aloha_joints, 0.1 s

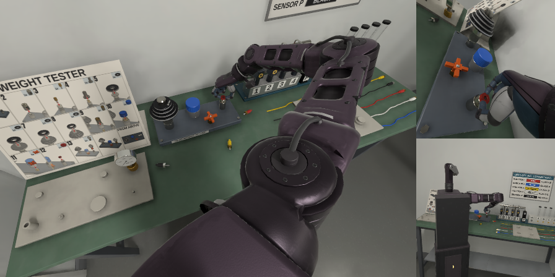R joints 73 92 -98 80 131 -43 -64, 387 -496 73, -2 0 -100, 86 50 -2, 8, tips 15 24 90, 15 53 92, 6 37 55, -8 35 49, -18 35 44. Torso joints 739. Base. Head -50 56. Camera 95 -58 568, 36 -42 -83, -77 -64 0
[1.280, 1.601, -1.718, 1.399, 2.282, -0.757, -1.124, 0.10, 0.015, 0.024, 0.090, 0.015, 0.053, 0.092, 0.006, 0.037, 0.055, -0.008, 0.035, 0.049, -0.018, 0.035, 0.044, 0.739, 0.000, 0.000, 0.000, -0.872, 0.983]

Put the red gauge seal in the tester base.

[1.277, 1.599, -1.721, 1.398, 2.287, -0.752, -1.129, 0.07, 0.015, 0.025, 0.090, 0.015, 0.050, 0.090, 0.006, 0.037, 0.055, -0.008, 0.035, 0.049, -0.018, 0.035, 0.045, 0.739, 0.000, 0.000, 0.001, -0.871, 0.983]
